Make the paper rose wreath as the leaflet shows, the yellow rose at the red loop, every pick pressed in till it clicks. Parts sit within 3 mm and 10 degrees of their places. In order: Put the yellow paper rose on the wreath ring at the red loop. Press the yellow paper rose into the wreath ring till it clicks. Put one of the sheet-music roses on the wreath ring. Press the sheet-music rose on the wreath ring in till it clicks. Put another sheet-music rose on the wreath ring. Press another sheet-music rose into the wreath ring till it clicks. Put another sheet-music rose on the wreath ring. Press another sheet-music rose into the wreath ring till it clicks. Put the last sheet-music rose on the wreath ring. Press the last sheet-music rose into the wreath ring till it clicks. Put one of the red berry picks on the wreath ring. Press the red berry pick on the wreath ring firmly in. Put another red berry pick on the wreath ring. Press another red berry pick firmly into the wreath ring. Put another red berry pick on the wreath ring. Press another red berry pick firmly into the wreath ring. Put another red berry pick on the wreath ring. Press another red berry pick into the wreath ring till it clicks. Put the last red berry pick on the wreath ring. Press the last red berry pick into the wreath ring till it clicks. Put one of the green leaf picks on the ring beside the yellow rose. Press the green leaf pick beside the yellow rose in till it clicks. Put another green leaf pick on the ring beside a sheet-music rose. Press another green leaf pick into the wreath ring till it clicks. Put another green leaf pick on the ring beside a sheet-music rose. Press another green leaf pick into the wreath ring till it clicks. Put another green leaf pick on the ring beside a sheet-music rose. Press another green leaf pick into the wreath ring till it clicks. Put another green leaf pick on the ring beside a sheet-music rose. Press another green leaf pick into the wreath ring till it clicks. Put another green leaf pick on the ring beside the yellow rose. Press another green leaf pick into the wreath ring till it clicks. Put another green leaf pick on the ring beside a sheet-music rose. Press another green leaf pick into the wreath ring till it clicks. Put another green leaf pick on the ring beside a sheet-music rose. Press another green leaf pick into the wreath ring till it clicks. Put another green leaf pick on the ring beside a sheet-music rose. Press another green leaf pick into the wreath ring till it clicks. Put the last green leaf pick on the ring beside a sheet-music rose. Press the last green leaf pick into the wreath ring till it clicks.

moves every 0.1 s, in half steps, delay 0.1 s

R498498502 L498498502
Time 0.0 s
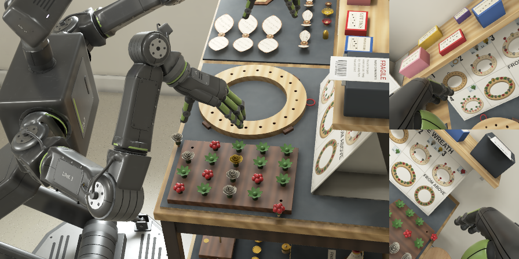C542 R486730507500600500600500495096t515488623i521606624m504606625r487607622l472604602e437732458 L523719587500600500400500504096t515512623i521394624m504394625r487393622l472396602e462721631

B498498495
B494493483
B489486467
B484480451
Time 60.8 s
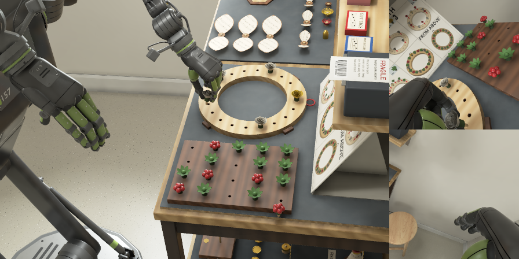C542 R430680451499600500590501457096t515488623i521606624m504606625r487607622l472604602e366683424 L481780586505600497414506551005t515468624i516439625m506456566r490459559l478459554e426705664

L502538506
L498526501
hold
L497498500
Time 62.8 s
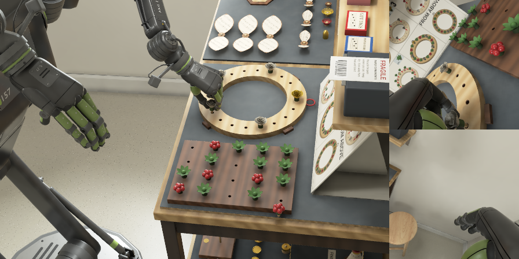C542 R430680451499600500590501457096t515488623i521606624m504606625r487607622l472604602e366683424 L483791589515598512411508545005t515468624i516440625m506455564r490457558l479459552e432711659

L498502501
L498506501
L497508500
hold
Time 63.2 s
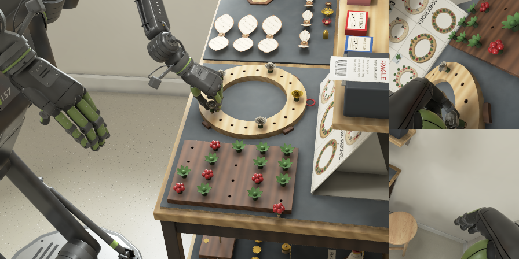C542 R430680451499600500590501457096t515488623i521606624m504606625r487607622l472604602e366683424 L483793589515598512411508545005t515468624i516440625m507455564r490457558l478459552e432712659

hold
hold
hold
hold
hold
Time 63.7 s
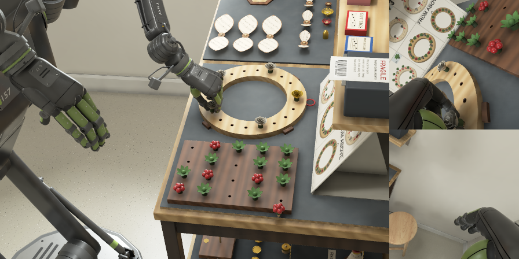C542 R430680451499600500590501457096t515488623i521606624m504606625r487607622l472604602e366683424 L483793589515598512411508545004t515467624i516440625m507455564r490457558l478459552e432712659

hold
Lt500497500i500502500l500499500
Lt500501500i500499500l499500500
Lt500503500i500497500
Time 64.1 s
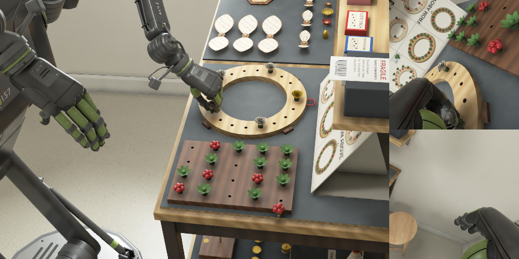C542 R430680451499600500590501457096t515488623i521606624m504606625r487607622l472604602e366683424 L483793589515598512411508545004t515467624i516440625m507455564r490457558l478459552e432712659

Lt500505500i500495500l501501500
Lt500511500i499489500m500501502r500501502l501501502
Lt500515501i499485501m500501505r500502504l501501504
Lm500501506r500500504l501501503
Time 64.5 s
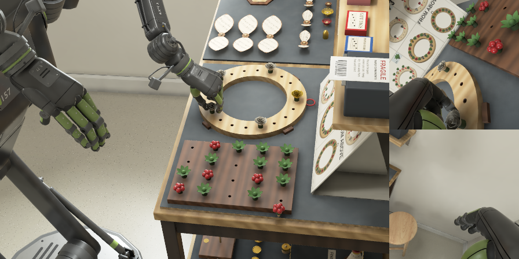C542 R431680451499600500590501457096t515488623i521606624m504606625r487607622l472604602e366683424 L483793589515598512411508545019t514477624i515430625m507456566r490458560l478460554e432712659

Li500493500m500500506r500499504
Li500497500m500500505r500500503l500500502
Lt501502500r500500502l500500502
Lm500500502
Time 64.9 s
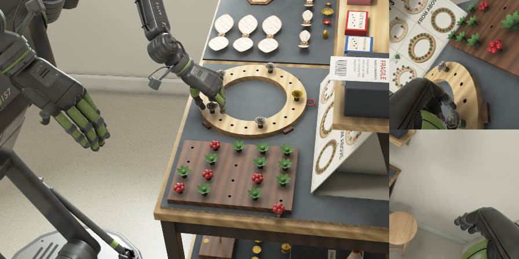C542 R430680451499600500590501457096t515488623i521606624m504606625r487607622l472604602e366683424 L483793589515598512411508545029t514484625i515423625m507457573r490458563l478461556e432712659

Lr500501501l500500502
L500490500497500502500
L500480500489500508500r500501501
L500468503482500513500r500501501l501500501
L496460505480500514500
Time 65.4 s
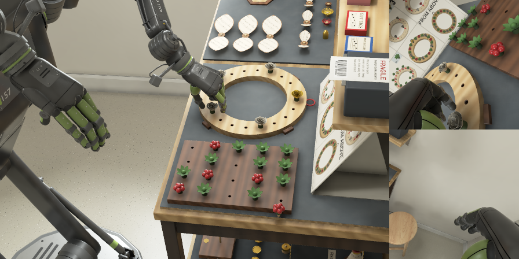C542 R431680451499600500590501457096t515488623i521606624m504606625r487607622l472604602e366683424 L483791588512599509411507545030t515485625i515422625m507457574r490459565l478461559e431711660

L484464509485500510500
L463480516492500506500
L459494519
L473504514
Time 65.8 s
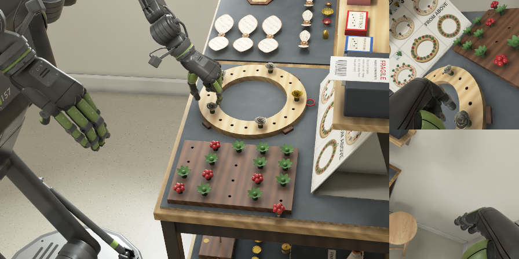C542 R431680451499600500590501457096t515488623i521606624m504606625r487607622l472604602e366683424 L479785590505600498410505544030t515485625i515422625m507457574r490460566l479461559e424705665

L489510505
L496512501
L497510500
hold
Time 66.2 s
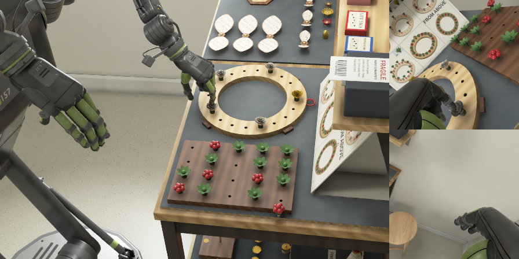C542 R430680451499600500590501457096t515488623i521606624m504606625r487607622l472604602e366683424 L476787592505600498410505544030t515485625i515422625m507457574r490460566l479461559e422705666

hold
hold
Li501499500
L499492496
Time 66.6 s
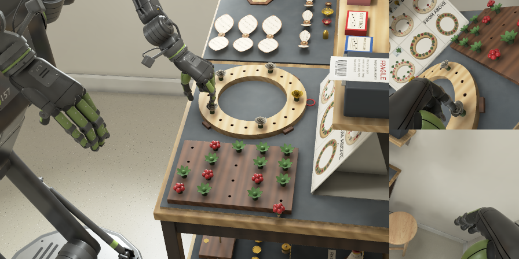C542 R430680451499600500590501457096t515488623i521606624m504606625r487607622l472604602e366683424 L475787592505600497410506544030t515485625i515422625m507457574r490460566l479461559e422705666

L499470488
L500458461500506500500
L500468427500510500500
L503482403503512500500
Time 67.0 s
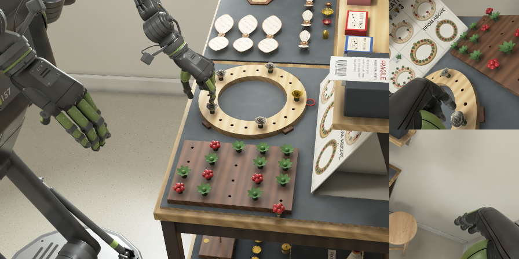C542 R430680452499600500590501457096t515488623i521606624m504606625r487607622l472604602e366683424 L476781583504600497412505547031t515485625i516422625m507457574r490460566l479461559e426706663

L506492393503512500500e580536440
L505496392500512500500
L503496393500512500500
L502498394501512502500
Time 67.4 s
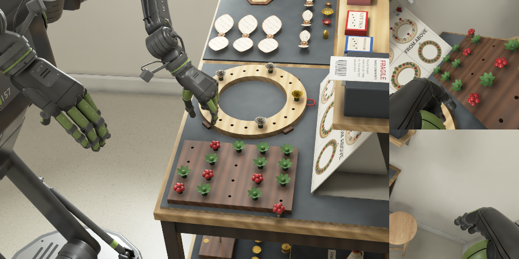C542 R431680451499600500590501457096t515488623i521606624m504606625r487607622l472604602e366683424 L478780560503600498417504555031t515485625i516421625m507457574r490460566l479461559e443714648

L502496394500512500500
L503496396500512500500e555520411
L504498397500512500500e548514408
L503498410500510500500e536510419
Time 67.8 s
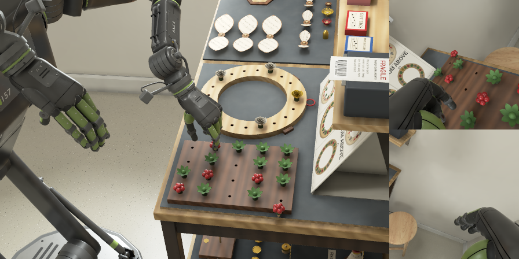C542 R430680451499600500590501457096t515488623i521606624m504606625r487607622l472604602e366683424 L479780537502600499422503563031t515485625i516421625m507457574r490460566l479461559e455719629

L502498433500508500500
L500498461
hold
hold
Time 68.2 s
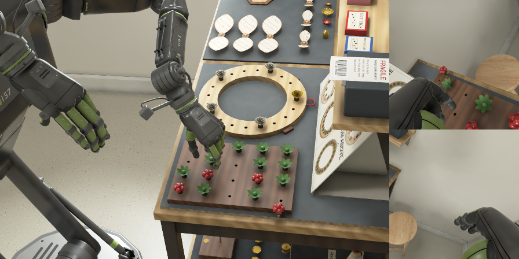C542 R430680451499600500591501457096t515488623i521606624m504606625r487607622l472604602e366683424 L479780527502600499425502566031t515485625i516421625m507457574r490460566l479461559e458720620

L500498503
hold
L498508501
L500524503
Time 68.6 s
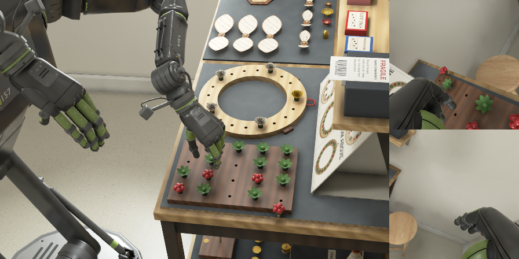C542 R430680451499600500590500457096t515488623i521606624m504606625r487607622l472604602e366683424 L479780527502600499424503565031t515485625i516421625m507457574r490460566l479461559e458720620

L501538504
L500544503
L498540501
L498528501
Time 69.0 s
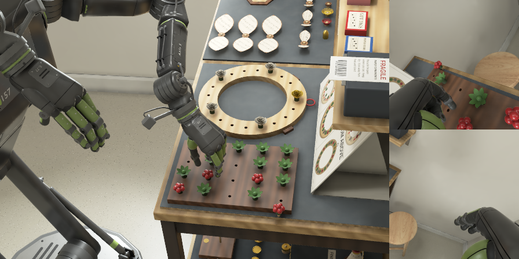C542 R430680451499600500590501457096t515488623i521606624m504606625r487607622l472604602e366683424 L480789527502600499424502565031t515485625i516421625m507457574r490460566l479461559e457724620

L497516502
L498506501
hold
hold
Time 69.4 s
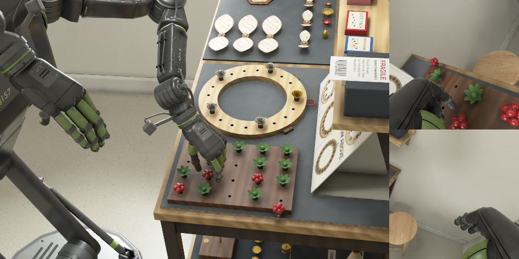C542 R430680451499600500590501457096t515488623i521606624m504606625r487607622l472604602e366683424 L480792527502600499424502565031t515485625i516421625m507457574r490460566l479461559e457727619

hold
hold
hold
L500498503
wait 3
Lt500488500i500511500
hold
Lt500488500i500511500
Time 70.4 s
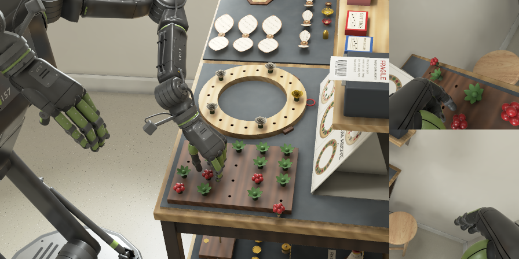C542 R430680451499600500590501457096t515488623i521606624m504606625r487607622l472604602e366683424 L480792527502600499424502565019t515477625i516429625m507457574r490460566l479461559e457727619

Lt500498500i500502500
Lt500495499i500505499m500500498r500500498l500500499
Lt500497499i500503499m500500497r500500497l500500497
L498490501t500496499i500504499m500500497
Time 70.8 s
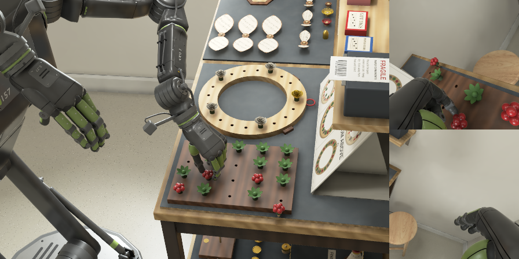C542 R430680451499600500590501457096t515488623i521606624m504606625r487607622l472604602e366683424 L480792527502600499424502565013t515473625i516433625m507457573r490460565l479461559e457727619

L498472501i500504499m500500497r500500497
L497448507r500499498l500499498e507470510
L499426516m500500498e506458520
L499432540t500496499e495460542
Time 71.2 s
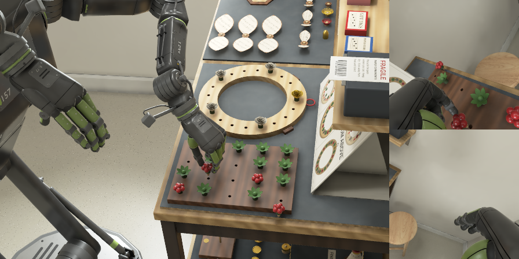C542 R430680451499600500590501457096t515488623i521606624m504606625r487607622l472604602e366683424 L480785528502600498424503565013t515473624i515433625m507456569r490459561l478460556e457724620

L500458573e477470572
L500482598e461476588
L500496605e452474592
L500500605r500500499
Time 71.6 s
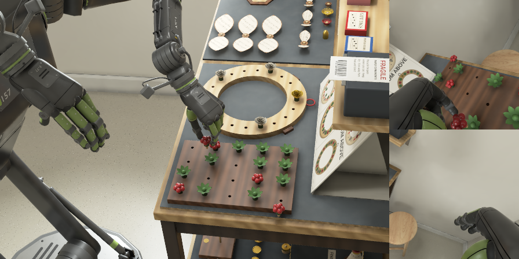C542 R430680451499600500591501457096t515488623i521606624m504606625r487607622l472604602e366683424 L480777545502600498424503565013t515473624i515433625m507456569r490459561l478460555e453716635

L500500605m500500499
L500498605
L499498603t500496499l501500499
L500498602
